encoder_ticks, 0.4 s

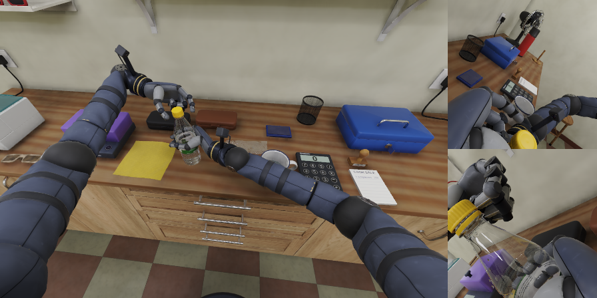R joints 54 9 -75 77 -142 3 -84, 561 219 940, -16 98 -15, 98 17 8, 10, tips 17 23 122, 20 52 121, 4 43 123, -12 50 119, -28 61 109. L joints 67 26 -34 42 120 -109 -4, 561 182 1049, -79 -53 -31, -56 83 0, 40, tips 15 -9 124, 15 -84 125, 6 -44 67, -10 -41 61, -22 -40 55. Torso joints 655. Camera 130 9 1367, 69 7 -72, 11 -99 0
2658,2155,1194,2925,433,2084,1097,10,17,23,122,20,52,121,4,43,123,-12,50,119,-28,61,109,2808,2349,1665,2527,3419,803,1998,40,15,-9,124,15,-84,125,6,-44,67,-10,-41,61,-22,-40,55,655

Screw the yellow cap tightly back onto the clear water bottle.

2657,2154,1194,2922,433,2081,1097,1,19,62,108,20,35,114,6,35,119,-11,51,119,-27,56,108,2818,2343,1662,2502,3413,794,1986,36,15,-11,124,15,-82,125,6,-44,73,-10,-41,64,-22,-40,58,655
